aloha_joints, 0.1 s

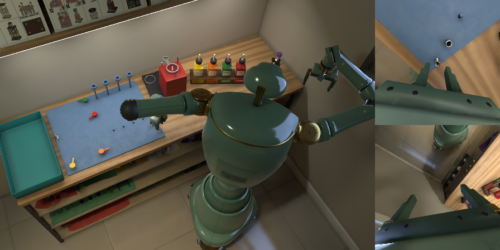R joints 125 57 -94 114 -112 127 -166, 397 -261 1186, 0 0 -100, 0 100 0, 110. L joints 79 129 -124 137 75 -60 -65, 97 466 869, 0 0 -100, 99 -12 0, 36. Torso joints 353. Base. Camera -859 38 2451, 53 15 -83, 32 -95 4
[1.376, 2.253, -2.157, 2.389, 1.310, -1.040, -1.143, 0.33, 2.186, 0.993, -1.647, 1.998, -1.958, 2.215, -2.893, 1.00, 0.353, 0.000, 0.000, 0.000]

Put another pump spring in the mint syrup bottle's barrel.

[1.449, 2.203, -2.278, 2.329, 1.227, -1.004, -1.118, 0.29, 2.187, 0.993, -1.648, 1.997, -1.958, 2.216, -2.894, 1.00, 0.353, 0.000, 0.000, 0.000]
